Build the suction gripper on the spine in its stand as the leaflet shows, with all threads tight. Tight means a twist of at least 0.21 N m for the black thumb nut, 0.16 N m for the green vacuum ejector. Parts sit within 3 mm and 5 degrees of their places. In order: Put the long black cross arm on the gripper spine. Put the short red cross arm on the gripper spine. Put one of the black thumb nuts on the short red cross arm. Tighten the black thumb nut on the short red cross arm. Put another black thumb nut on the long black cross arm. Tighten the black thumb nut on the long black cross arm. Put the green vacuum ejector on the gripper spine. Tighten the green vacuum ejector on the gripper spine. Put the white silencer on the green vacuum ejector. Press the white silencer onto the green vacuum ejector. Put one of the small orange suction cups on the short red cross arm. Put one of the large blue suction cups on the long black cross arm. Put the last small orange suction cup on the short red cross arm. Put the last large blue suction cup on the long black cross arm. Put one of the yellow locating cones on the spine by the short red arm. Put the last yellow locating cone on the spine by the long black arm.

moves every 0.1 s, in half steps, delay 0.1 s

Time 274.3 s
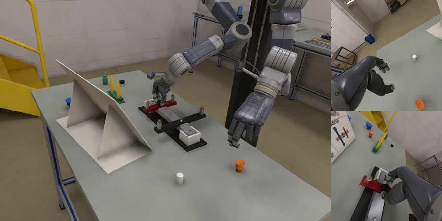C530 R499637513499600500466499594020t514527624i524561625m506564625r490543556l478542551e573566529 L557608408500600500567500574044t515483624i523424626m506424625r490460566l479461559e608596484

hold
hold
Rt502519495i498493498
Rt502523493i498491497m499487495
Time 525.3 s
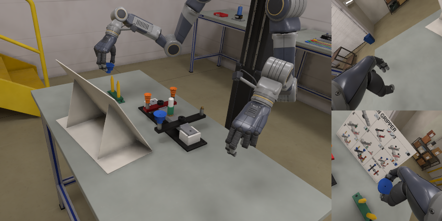C530 R444610541500600500457500410032t515522624i524571625m507568625r490542556l478541551e516598589 L557615408500600500568500574047t515484624i523422625m507422625r490460566l478461560e615602481

R603500457500464498500
R603502451500464498500
R603502451500464498500
R601500453500466498500t503525493i498486496m499489496r500501499l500501499
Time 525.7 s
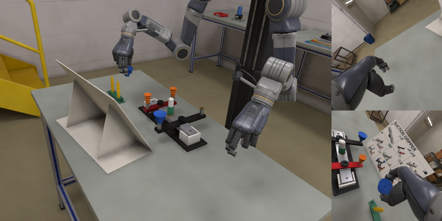C530 R463610533500600500478500402032t515522624i524571625m507568625r490542556l478541551e523601587 L557615408500600500568500574047t515484624i523422625m507422625r490460566l478461560e615602481

R601500453500466498500t503522495i498487497m499491497
R601502453500466498500t503520495i498488497m499492497
R599502453498468498500
R597500455498470500500
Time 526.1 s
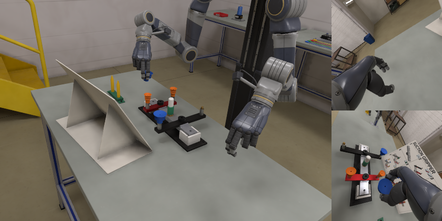C530 R488611521500600501507501400033t516522624i524571625m506567625r490543556l478542550e533603585 L557615408500600500568500574047t515484624i523422625m507422625r490460566l478461560e615602481

R595500455500470500500t502520495
R597500457500472498500
R599498457500474498500m500492498
R599498455498474500500
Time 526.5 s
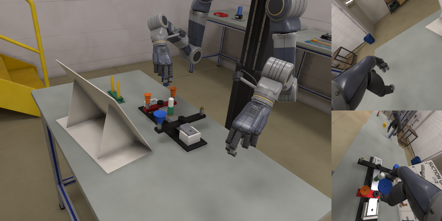C530 R509611511501600501528501404032t516522624i524571625m506567625r490543555l478542550e537604584 L557615408500600500568500574047t515484624i523422625m507422625r490460566l478461560e615602481

R601502455498476500500t501520495
R601504455500480498500t502523494i499486497m500491497
R597510457500482498500t502526493i498485496m500489496
R587516458498484500500t502529491i498484495m500488495e482496494
